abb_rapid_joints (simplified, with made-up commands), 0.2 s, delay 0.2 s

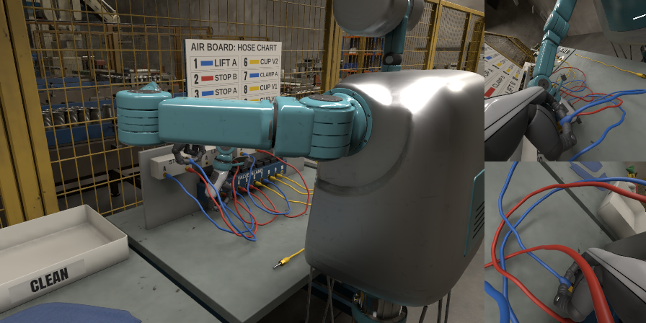R joints 78 -12 -95 30 89 -63 -45, 541 28 42, 4 -41 -91, 11 91 -41, 1, tips 19 35 106, 18 58 107, 7 45 62. L joints 98 45 -94 83 123 -67 -60, 506 182 235, 2 0 -100, 1 100 0, 1, tips 18 -35 106, 18 -58 107, 6 -45 62. Torso joints 382. Base. Camera -261 729 541, 68 -67 -30, -70 -71 0
T_ROB_R: MoveAbsJ [77.8,-11.8,-95.0,30.1,89.0,-62.9,-44.6], v10, fine, tool0;
T_ROB_R: g_MoveTo 1.1;
T_ROB_R: Set_thumb [18.7,35.5,105.6];
T_ROB_R: Set_index [18.5,57.8,106.9];
T_ROB_R: Set_middle [6.7,45.4,62.4];
T_ROB_L: MoveAbsJ [97.9,45.0,-94.0,82.8,123.3,-66.8,-59.9], v10, fine, tool0;
T_ROB_L: g_MoveTo 1.5;
T_ROB_L: Set_thumb [18.1,-35.0,105.5];
T_ROB_L: Set_index [18.5,-57.8,107.1];
T_ROB_L: Set_middle [6.2,-45.1,62.3];
Set_torso [381.9];
Set_base [0.0,0.0,0.0];

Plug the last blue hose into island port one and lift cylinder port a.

T_ROB_R: MoveAbsJ [77.0,-20.9,-92.6,10.1,92.6,-64.5,-57.7], v400, fine, tool0;
T_ROB_R: g_MoveTo 0.0;
T_ROB_R: Set_thumb [20.7,53.6,94.7];
T_ROB_R: Set_index [22.4,40.0,96.0];
T_ROB_L: MoveAbsJ [97.9,45.0,-94.0,82.8,123.3,-66.9,-59.8], v10, fine, tool0;
T_ROB_L: g_MoveTo 0.6;
T_ROB_L: Set_thumb [19.6,-52.7,94.9];
T_ROB_L: Set_index [22.3,-40.8,96.1];
T_ROB_L: Set_middle [6.2,-45.1,62.2];
Set_base [-0.2,-0.1,0.0];
